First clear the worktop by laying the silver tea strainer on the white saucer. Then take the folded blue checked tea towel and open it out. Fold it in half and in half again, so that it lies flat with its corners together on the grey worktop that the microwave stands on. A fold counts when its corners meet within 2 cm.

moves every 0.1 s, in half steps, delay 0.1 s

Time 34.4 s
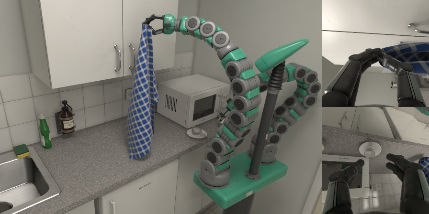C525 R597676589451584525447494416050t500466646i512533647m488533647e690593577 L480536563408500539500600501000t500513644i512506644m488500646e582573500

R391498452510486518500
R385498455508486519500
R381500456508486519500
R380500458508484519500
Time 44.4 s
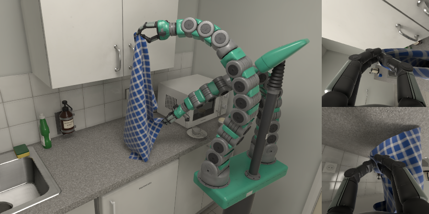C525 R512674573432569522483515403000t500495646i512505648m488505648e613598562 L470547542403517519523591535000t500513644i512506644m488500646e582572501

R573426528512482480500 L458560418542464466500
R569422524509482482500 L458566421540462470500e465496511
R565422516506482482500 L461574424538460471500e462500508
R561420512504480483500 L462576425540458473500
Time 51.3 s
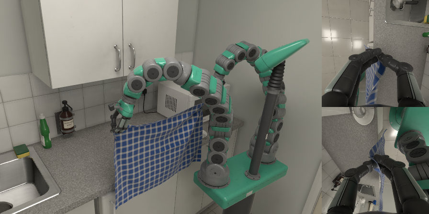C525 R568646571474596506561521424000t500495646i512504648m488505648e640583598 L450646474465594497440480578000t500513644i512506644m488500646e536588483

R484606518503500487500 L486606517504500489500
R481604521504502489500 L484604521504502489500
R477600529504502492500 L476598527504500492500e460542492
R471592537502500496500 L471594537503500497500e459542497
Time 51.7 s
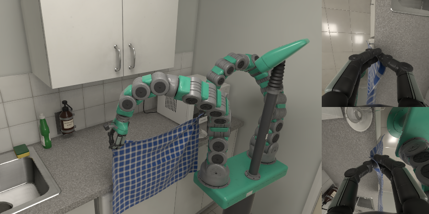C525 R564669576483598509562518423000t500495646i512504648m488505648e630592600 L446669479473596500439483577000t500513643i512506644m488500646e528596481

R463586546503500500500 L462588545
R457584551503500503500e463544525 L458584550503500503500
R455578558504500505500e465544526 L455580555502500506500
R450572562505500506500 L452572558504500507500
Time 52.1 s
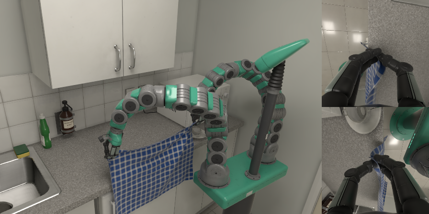C525 R555688587483598511562520424000t500495646i512504648m488505648e622601605 L437688490472596501439482577000t500513643i512506644m488500646e517604484

R448564563505500506500 L450562562504500507500
R445550566506500508500 L447552567504502507500
R445534571506500508500 L443536570504502507500
R440524572506500508500 L439522571505500509500
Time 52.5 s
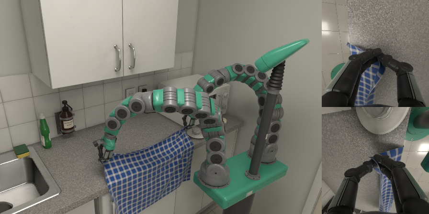C525 R545699599480597514561524424000t500495646i512504648m488505648e615607608 L427699502469595503440478577000t500513643i512506644m488500646e508609490

R437516575509500508500 L440518572505500509500
R438514576509500508500e464522516 L440518575505500509500
R438514576509500508500e464526519 L438514576505500509500
R437514575509500508500 L437514575505500509500
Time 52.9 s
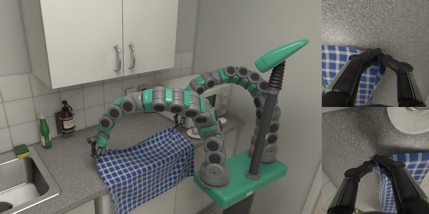C525 R530704617476595519560530426000t500495646i512504648m488505648e605613613 L412703520464593507442472576000t500513643i512506644m488500646e495614504

R436514576509500508500 L439514574503502510500
R437514575509500508500 L440516575503502510500
R440512572510502510500 L440516572506500511500
R444516567512502508500 L442516565506500511500
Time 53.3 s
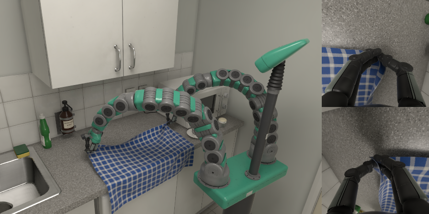C525 R517708633472593524558536427000t500496646i512504648m488505648e595619616 L399708536459591510444466575000t500513643i512506644m488500646e485620516

R447514562512500508500 L449514560506500511500
R450516556511500507500 L453518559506502508500
R455520552511502507500 L456520554506502508500
R458516550512502505500 L460518549506500511500
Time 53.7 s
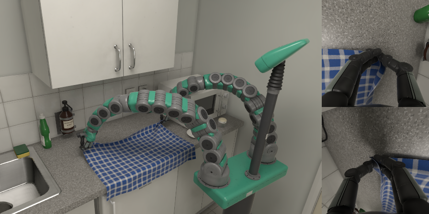C525 R508712644470591529557542429000t500496646i512504648m488505648e588624616 L390711547456589514446461575000t500513643i512506644m488500646e479625523

R463516543512500505500e472530497 L466518544506500508500
R468512534509500505500 L470516535505502506500
R475506526507500505500 L478512526
R483504517505500503500 L484504516502500506500
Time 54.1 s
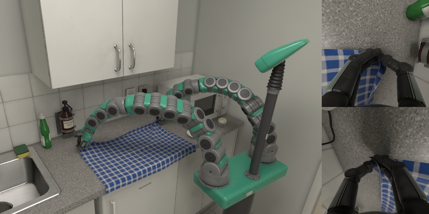C525 R500715653467588535555548432000t500496646i512504648m488505648e581630616 L383715556452586518448456573000t500513643i512506644m488500646e475632530

R491502508 L494500508
L498500501
R500500500501500502500
hold
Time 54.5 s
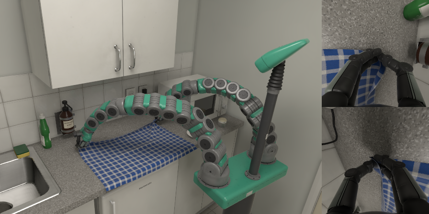C525 R499716655466587536555550433000t500496646i512504648m488505648e580632616 L382715557450585518449454573000t500513643i512506644m488500646e474633531

hold
hold
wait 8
Rt500510494i500492495m500491495 Lt500495498i500498500m500504497
Rt500489499i500511499m500510499 L500502500t500510501i500479504m500484501
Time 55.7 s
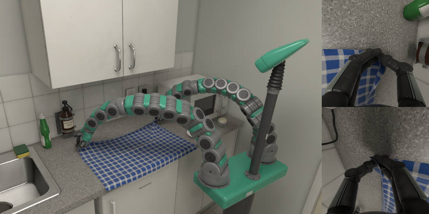C525 R499716655466587537555550433000t500496646i512504648m488505648e580632616 L382715557450585519449454573000t500513643i512506644m488500646e474633531

R500502500t500470500i500529499m500528499 Lt500523502i500464503m500466501
Rt500465500i500532499m500532499 Lt500526502i500462502m500465501
Rt500474500i500525500 Li500472500m500474500
Rt500488499m500512499
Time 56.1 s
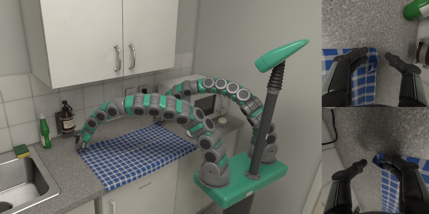C525 R499716655466587537555550433053t500464646i512533647m488534647e580632616 L382716557450585519449454573052t500536645i512468647m488467647e474633531

Rt500497500
hold
hold
R500502500 L500502500
R500504500 L500504500
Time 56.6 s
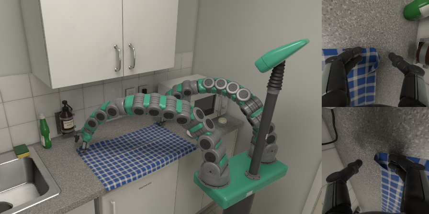C525 R499716655466587537555550433060t500461646i512538647m488538646e580632616 L382716557450585519449454573060t500539645i512462647m488462647e474633531

R500506500 L500506500
R500506500 L500506500
R500506500 L500506500
R500500500 L500500500
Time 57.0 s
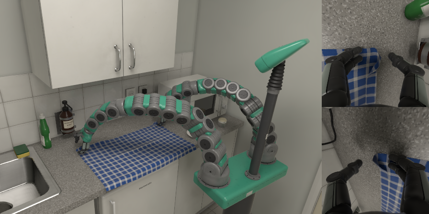C525 R499717655466587537555550433060t500461646i512537647m488538646e579632616 L382717557450585518449454573060t500539645i512462647m488463647e474634531

R500492500 L500494500
R500478500 L500478500
R500464500 L500464500
R508456491 L506454492502500499500
